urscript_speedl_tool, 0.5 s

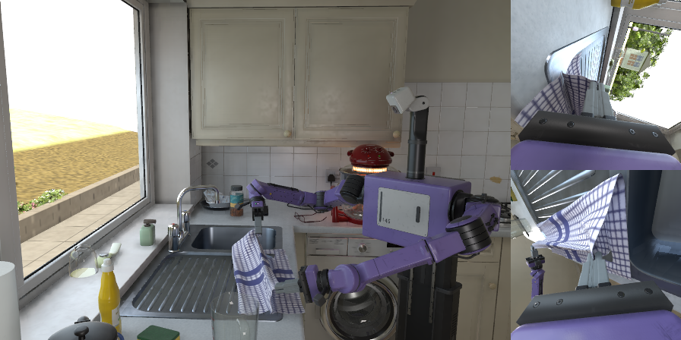R 16 534 1731, 4 75 -66, 2 66 75, 2. L 75 539 1187, -92 27 29, -26 -96 8, 2. Camera 634, 0 15 99, 100 0 0

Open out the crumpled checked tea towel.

speedl(in_tool([0.053, -0.057, -0.059, 0.02, 0.03, 0.25]), a=5) # right
rq_move(255) # right
speedl(in_tool([0.031, 0.108, 0.055, 0.05, 0.06, -0.01]), a=5) # left
rq_move(255) # left
